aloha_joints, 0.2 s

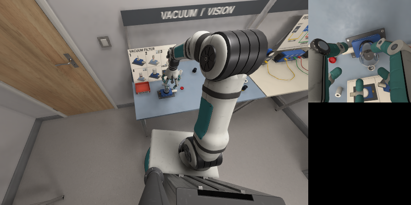R joints -13 23 106 -3 53 -21, 554 103 157, -3 -4 -100, 82 58 -5, 80, tips 0 -48 146, 45 -15 146, 28 39 146, -28 39 146, -45 -15 146. Torso joints 706. Camera 9 193 785, 50 4 -87, 8 -100 0
[-0.222, 0.397, 1.854, -0.045, 0.924, -0.367, 0.50, 0.000, -0.048, 0.146, 0.045, -0.015, 0.146, 0.028, 0.039, 0.146, -0.028, 0.039, 0.146, -0.045, -0.015, 0.146, 0.706]

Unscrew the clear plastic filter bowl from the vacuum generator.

[-0.226, 0.396, 1.859, -0.007, 0.892, -0.343, 0.51, 0.000, -0.047, 0.147, 0.045, -0.015, 0.146, 0.028, 0.039, 0.146, -0.028, 0.039, 0.146, -0.046, -0.015, 0.146, 0.706]
